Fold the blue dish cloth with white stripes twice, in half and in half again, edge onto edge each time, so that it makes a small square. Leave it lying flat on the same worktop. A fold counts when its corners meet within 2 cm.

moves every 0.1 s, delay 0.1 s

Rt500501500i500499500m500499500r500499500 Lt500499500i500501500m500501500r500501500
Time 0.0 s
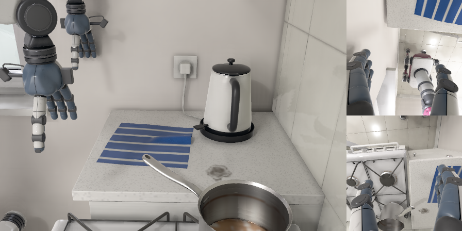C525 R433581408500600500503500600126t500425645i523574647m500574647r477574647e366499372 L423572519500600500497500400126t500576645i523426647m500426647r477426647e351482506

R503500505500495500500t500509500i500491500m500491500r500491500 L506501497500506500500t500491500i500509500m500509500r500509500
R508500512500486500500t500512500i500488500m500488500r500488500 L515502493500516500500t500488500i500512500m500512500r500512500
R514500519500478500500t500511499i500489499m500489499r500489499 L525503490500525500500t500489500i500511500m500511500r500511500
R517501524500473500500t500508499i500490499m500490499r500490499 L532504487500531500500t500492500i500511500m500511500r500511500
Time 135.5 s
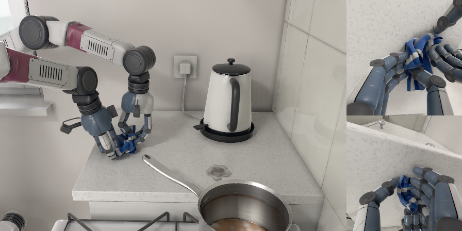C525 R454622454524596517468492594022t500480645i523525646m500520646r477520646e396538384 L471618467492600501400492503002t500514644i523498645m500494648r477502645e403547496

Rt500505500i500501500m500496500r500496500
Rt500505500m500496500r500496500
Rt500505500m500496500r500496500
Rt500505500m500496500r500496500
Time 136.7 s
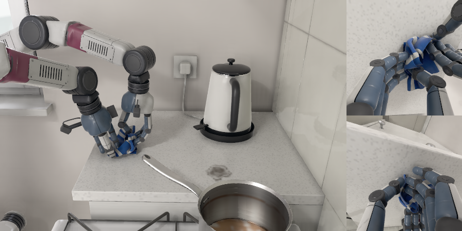C525 R454622454524596516468492594001t500492647i523525646m500511649r477506647e396538384 L471618467492600501400492503002t500514644i523498645m500494648r477502645e403547496

Rt500508497i500499500m500493497r500499499
Rt500510496i500498500m500492497r500499498
Rt500510496
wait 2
R500500500
R500495500501500498500 L501496500500500498500
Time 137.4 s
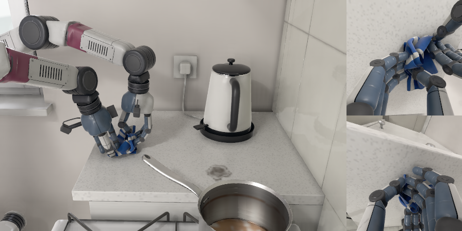C525 R454622454524596516468492594000t500494646i523525646m500512648r477502645e396538384 L471618467492600501400492503002t500514644i523498645m500494648r477502645e403547496

R501489500503500495500 L502491500499500497500
R500481500504500494500t500507497m500492497r500500501 L502486500499500496500
R500478501505500493500i500501500 L503484500500500496500
R502477502506500492500 L505483500500500495500
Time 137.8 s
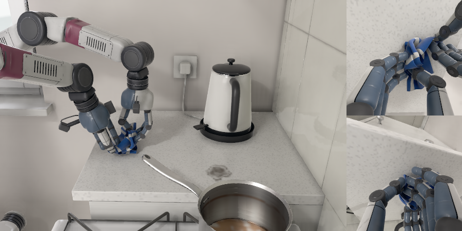C525 R454618454529594520468490594000t500494646i523523646m500512648r477503646e394535382 L472614467496600500400496503002t500514644i523498645m500494648r477502645e401543496

R502477502506499492500 L507481500500500495500
R504474502506500492500r500500499 L508479500500500494500
R507473501506500492500 L510479499500500494500
R509474501505500493500 L511480499500500494500
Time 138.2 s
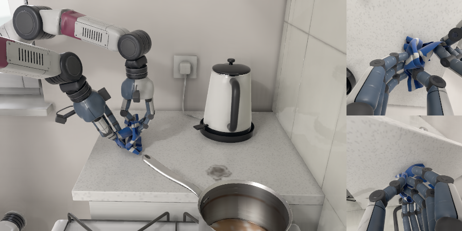C525 R455607455540587527466486593000t500494646i523524646m500512648r477503646e389529378 L475606467504600500400504503002t500514644i523498645m500494648r477502645e399539496

R510476502505500493500 L511483499500500494500
R511479502506500493500 L512483499500500493500
R511480501506500492500 L512484499500500493500
R510484500504500494500 L511488499500500494500
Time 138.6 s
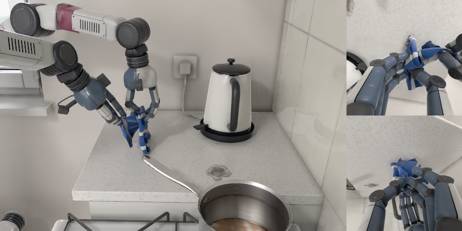C525 R459598456548581533465483592000t500494646i523524646m500512648r477503646e386526375 L479599467512599500401512503002t500514644i523498645m500494648r477502645e398538495

R508490501503500496500 L508492500500500496500
R505495501 L505496501
R502498500501500499500
L500500500
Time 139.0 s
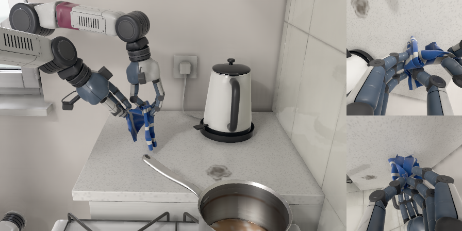C525 R463592456554575538463481591000t500494646i523524646m500512648r477503646e385526374 L484594467519598499402519503002t500514644i523498645m500494648r477502645e398538495

hold
hold
hold
hold
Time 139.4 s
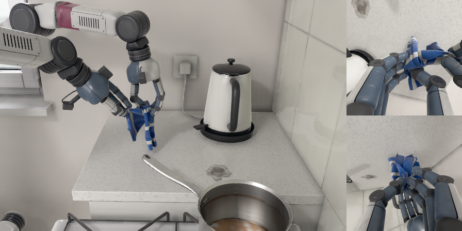C525 R463592456554575538463481591000t500494646i523524646m500512648r477503646e384526374 L484594467519598499402519503002t500514644i523498645m500494648r477502645e398538495

hold
hold
hold
hold
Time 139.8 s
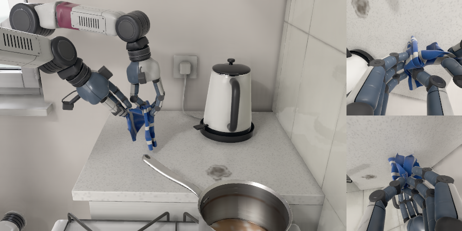C525 R463592456554575538463481591000t500494646i523524646m500512648r477503646e384526374 L484594467519598499402519503002t500514644i523498645m500494648r477502645e398538495

hold
hold
hold
hold
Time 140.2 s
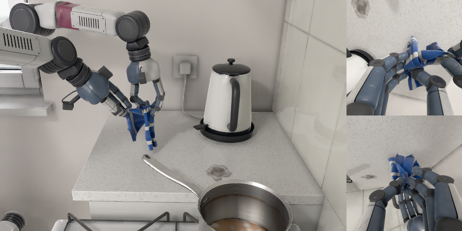C525 R463592456554575538463481591000t500494646i523524646m500512648r477503646e384526374 L484594467519598499402519503002t500514644i523498645m500494648r477502645e398538495

hold
hold
hold
hold
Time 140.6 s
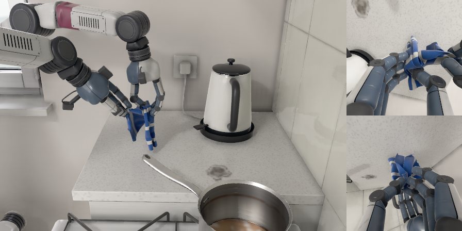C525 R463592456554575538463481591000t500494646i523524646m500512648r477503646e384526374 L484594467519598499402519503002t500514644i523498645m500494648r477502645e398538495

R500499510 L501500510500500499500
R501499521500500499500 L502500521
R501499529501499499500 L503499529499500499500
R501499531501499498500 L502500529499501499500
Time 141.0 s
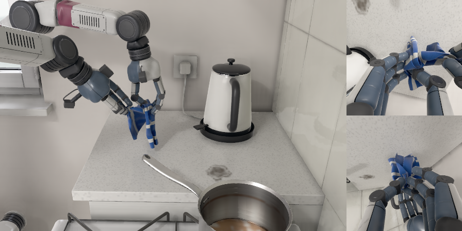C525 R463591460555575538463481591000t500494646i523524646m500512648r477503646e385525377 L484594471520598499402520503002t500514644i523498645m500494648r477502645e397536498

R499501528502500498500 L499503527
R497503525502500498500 L496507524
R493506516 L493510516
R491509507 L491514507
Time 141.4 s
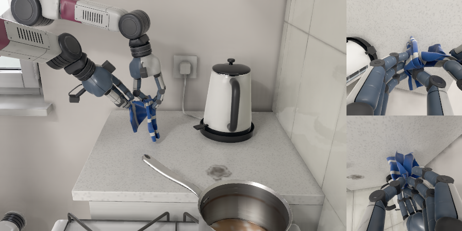C525 R463592472556572540462480590000t500494646i523524646m500512648r477503646e387525387 L484596482521598498402521504002t500514644i523498645m500494648r477502645e396531505

R488513500501500501500 L488517500501500501500
R486516498 L486519497501500502500
R485520493499500502500 L485520492500499503500
R484522489498499504500 L485520489500499504500
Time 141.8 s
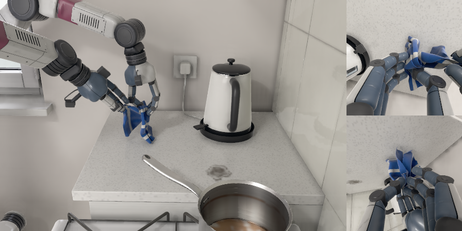C525 R458597474556572541462479590000t500494646i523524646m500512648r477503646e386523389 L479603484520598499402520504002t500514644i523498645m500494648r477502645e393528506

R486519487498499504500 L487518487500500504500
R490515488498500504500 L490515488500500503500
R495508493498500502500 L495508493
R498503498 L498502498
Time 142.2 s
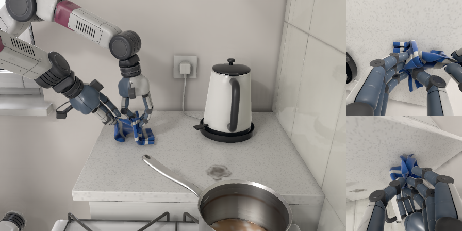C525 R453605469552576539462479590000t500494646i523524646m500512648r477503646e385523387 L474610479515599499401515503002t500514644i523498645m500494648r477502645e393528504

hold
hold
hold
R497505495499500502500 L497504495500500502500
R493510490498501504500 L493509490500501503500
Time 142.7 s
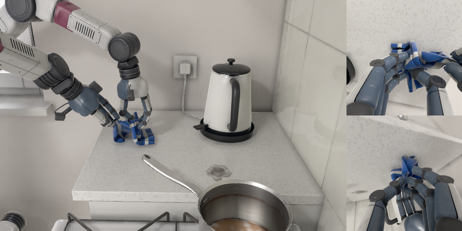C525 R452606469551577538462480590000t500494646i523524646m500512648r477503646e385523387 L473611478514599499401515503002t500514644i523498645m500494648r477502645e393528503

R490514485497501505500 L490512485501501503500
R489515483496500506500 L489512483501500503500
R488515483495500506500 L489511482500500504500
R489515484494500506500 L490511482500500504500
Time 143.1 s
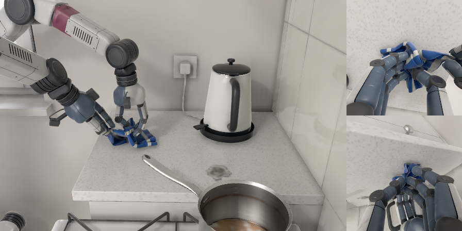C525 R449610464547581535464481591000t500494646i523524646m500512648r477503646e386524383 L470615474511599500401511504002t500514644i523498645m500494648r477502645e394530500

R489514484494501506500 L490510483500500503500
R489513484494501506500 L489509484500500503500
R490510487494500505500 L491507486500500503500
R493507491495500504500 L494505490
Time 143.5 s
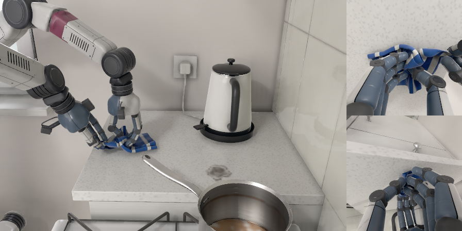C525 R444617457540587529466485593000t500494646i523524646m500512648r477503646e386525381 L465619466506600500400506504002t500514644i523498645m500494648r477502645e394532495

R497504495 L497503495
L498501498500500501500
hold
L500500500
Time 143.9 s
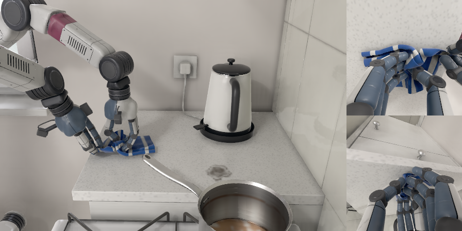C525 R441619453536590524467488594000t500494646i523524646m500512648r477503646e386526380 L463621463503600500400503504002t500514644i523498645m500494648r477502645e394533494

hold
L501501500500500502500
L501503500500500505500
L501504500499499506500
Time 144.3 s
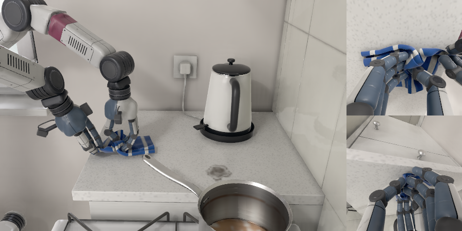C525 R441619453536590524467488594000t500494646i523524646m500512648r477503646e386526380 L463621463502600500400502504002t500514644i523498645m500494648r477502645e395533494

L500503500499499505500
L500501500
hold
L500501500
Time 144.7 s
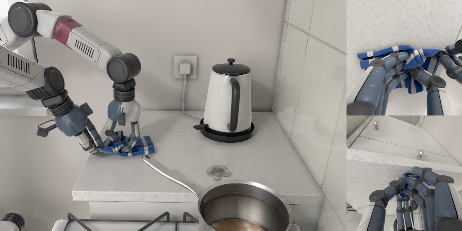C525 R441619453536590524467488594000t500494646i523524646m500512648r477503646e387526380 L463622463495600499400495503002t500514644i523498645m500494648r477502645e397537494

hold
hold
hold
L500502500
L500503500
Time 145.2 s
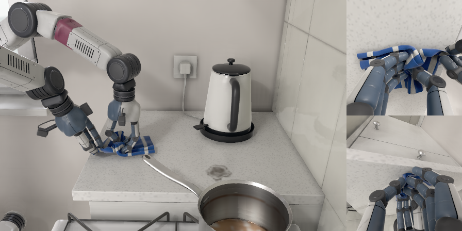C525 R441619453536590524467488594000t500494646i523524646m500512648r477503646e387526380 L463622463495600499400495503002t500514644i523498645m500494648r477502645e397537494

L500503500
L500503500
L500502500
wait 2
R500500500 L501502500501500501500t500498499i500497501m500502498r500497501
L504502500t500511501i500481503m500486501r500482503
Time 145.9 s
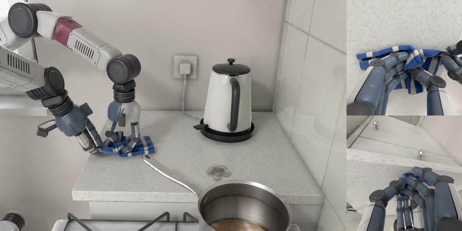C525 R441619453536590524467488594000t500494646i523524646m500512648r477503646e387526380 L463623463495600499400495503002t500514644i523498645m500494648r477502645e397538494

L507502501501501501500t500525501i500471502m500472500r500462502
L508501501500501501500t500529501i500469501m500467500r500460500
L508502501500500502500t500522500i500473499m500470499r500465498
L508503500i500473497m500475497r500474497
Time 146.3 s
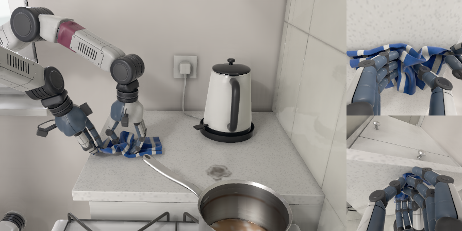C525 R441619453536590524467488594000t500494646i523524646m500512648r477503646e387526380 L465622463494600500400494504041t500532646i523475647m500474647r477474648e399541493

L508503500i500478497m500481497r500482497
L506502501500500502500i500484498m500486498
L504502501m500493499
L503502501t500497499i500502501m500503501r500503501
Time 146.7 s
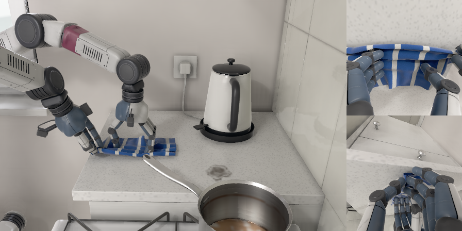C525 R441619453536590524467488594000t500494646i523524646m500512648r477503646e387526380 L468623463492600500400492504077t500544645i523450645m500449644r477449644e401546493

L502502501t500491499i500509502m500510502r500510502
Lt500485498i500512502m500514502r500513502
Lt500485498i500511501m500513501r500512501
Lt500508501i500501501m500503501r500502501
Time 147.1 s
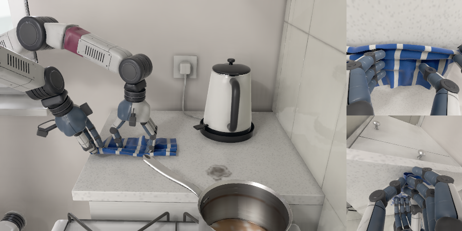C525 R441619453536590524467488594000t500494646i523524646m500512648r477503646e387526380 L469622463492600500400492504069t500539645i523455646m500452645r477453645e402547493

Lt500513501
Li500495501m500497501
Lm500497501r500497501
R501501500 L501503500i500496500
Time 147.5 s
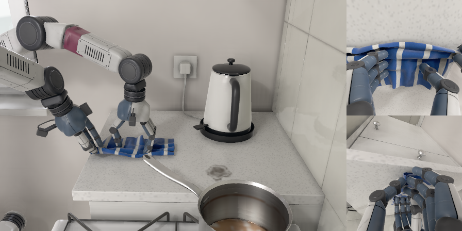C525 R441619453536590524467488594000t500494646i523524646m500512648r477503646e387526380 L469622463492600500400492504066t500542645i523459647m500459647r477459646e402547493

R503502502501501502500 L502504501i500496500m500497500r500497500
R506503503501502504500 L504504503i500496500
R508504504501502506500 L506504504
R509505505501503507500 L506504505
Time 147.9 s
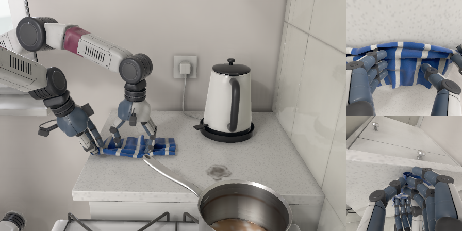C525 R442620454534591524469487594000t500494646i523524646m500512648r477503646e388528380 L469622464492600500400492504069t500544645i523457647m500457647r477457647e402548493

R508505504501504507500 L505504505i500498500r500498500
R506504503500503506500 L505504504
R504502502500502504500 L503504503
hold
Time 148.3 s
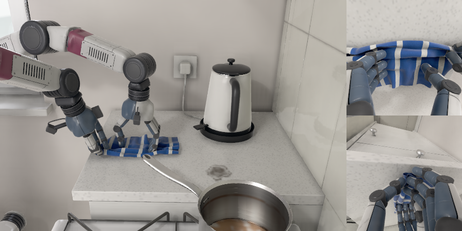C525 R445622455526594524475483595000t500494646i523524646m500512648r477503646e392533380 L472622465492600500400492504070t500544645i523456647m500457647r477457646e404550494

hold
Li500499500
Rt500506497 Lt500496500i500503500m500504500r500503500
Rt500500499m500497498r500505501 L500502501t500495500i500505500m500505500r500505500
R500499500499500500500t500489499i500499500m500505498r500513501 L500500501i500505500m500505500r500505500
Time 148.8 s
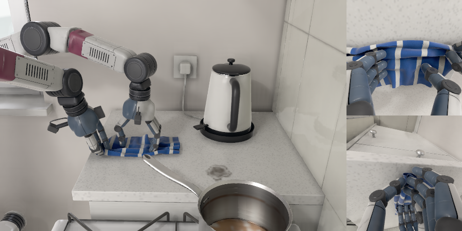C525 R445622456525594524476483595000t500494646i523524646m500512648r477503646e393534381 L472622465492600500400492504070t500544645i523456646m500457646r477457646e404551494

R500497500t500482499m500510498r500517500 L499496500t500497500i500502500m500502500r500502500
R499495500t500482499m500511499r500515500 L499493500t500490499i500505500m500505500r500505500
R499493499500498500500t500488499 L500489501500502500500t500497500i500502500m500502500r500502500
R498491497500497500500t500495500 L501488504500505500500t500501500m500501500r500501500
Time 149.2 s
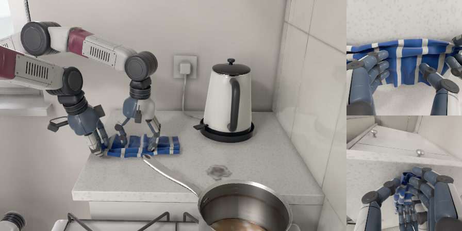C525 R445621456525594523476483596021t500481645i523523646m500519646r477518646e392533381 L472621466492600500400492504060t500538645i523461646m500461646r477461646e404550494

R498487494500496499500t500498500 L501485508499511499500
R497483492500494499500 L501484512499516498500
R497483491500493499500 L501485515499519498500
R498486490500491499500 L502489515499522498500
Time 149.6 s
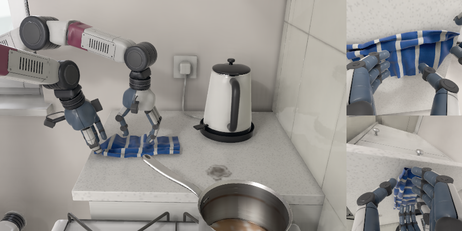C525 R444616454525594524471484594030t500476645i523523646m500523646r477522646e390532376 L472615468493600500401493515058t500538645i523462646m500463646r477463646e402546496

R501490489500489499500 L502493515499526498500
R503492489500488499500 L501494515499529499500
R506494488499486499500 L501495515499532499500
R508495487499484498500 L502497514499535499500
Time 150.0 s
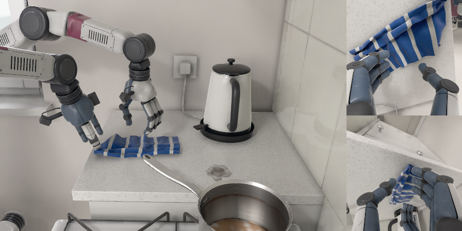C525 R444610450523593527457484589030t500475645i523523646m500523646r477523646e389533369 L473611474496600501413496548059t500539645i523462646m500462646r477463646e401541502

R510496488499483497500 L501498513499538499500
R510497490499483497500 L501498511499539499500
R511498494499483497500 L500498507499538500500
R511499498500484497500 L500500504500537500500
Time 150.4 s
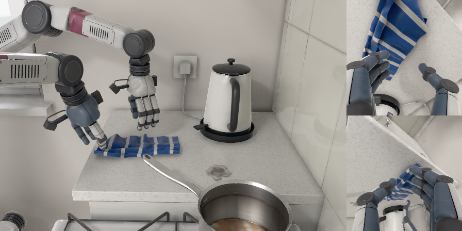C525 R447608445519593531437487577030t500475645i523523646m500523646r477523646e390539363 L474609480498600501449499586059t500539645i523462646m500462646r477463646e401539508

R513501500501484497500 L500501501500536500500
R514501501502484497500 L500501500499536500500
R516501503502485496500 L500501499499536501500
R517502505502485496500 L499502498500535501500
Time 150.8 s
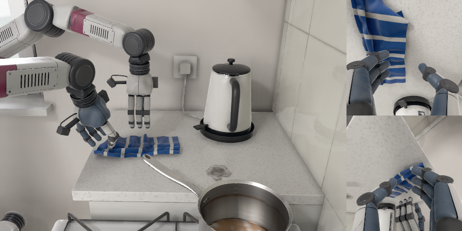C525 R453608444514592536418490556030t500475645i523523646m500523646r477523646e393545363 L474609481499600500508500600059t500539645i523462646m500462646r477463646e402539511

R517502506502485496500 L499502498500535500500
R517502507502486496500 L499501499499535500500
R516502508502487496500 L499501499499535500500
R516503509501487496500 L499502498500536500500
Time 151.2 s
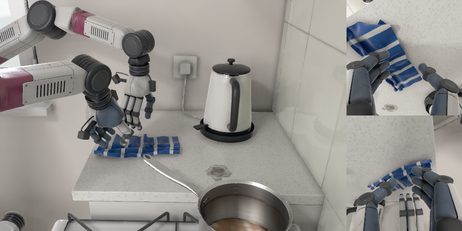C525 R460608446511590542407494537030t500475645i523523646m500523646r477523646e397552366 L473610481499600500557500582059t500539645i523462646m500462646r477463646e403541513

R516505511500487495500 L499503497500538500500
R516505513500487495500 L499504497499540501500
R515505514500488495500 L499505497499539501500
R513505514500489495500 L500505496499535500500
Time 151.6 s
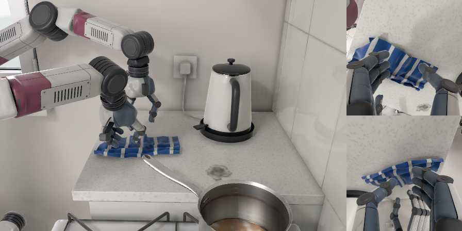C525 R467610451508589544402500518030t500475645i523523646m500523646r477523646e402557373 L473611480498600501592501540059t500539645i523462646m500462646r477463646e403542515

R510504511500492496500 L499503497500527500500
R507503508500495497500 L499502498500519500500
R503502504 L500501499500510500500
R501501501 L500501500
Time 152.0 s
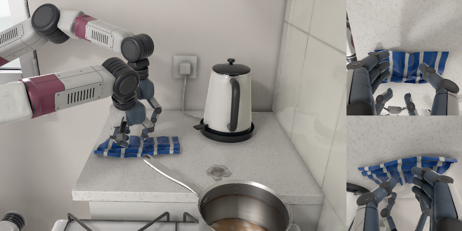C525 R471611456507589545400505505030t500475645i523523646m500523646r477523646e404560381 L473612479498600501600502499059t500539645i523462646m500462646r477463646e404544516

R500500500500500500500
hold
Ri500500501r500501501
Rt500493503i500512503m500507503r500512503
Rt500478505i500536503m500524504r500537503
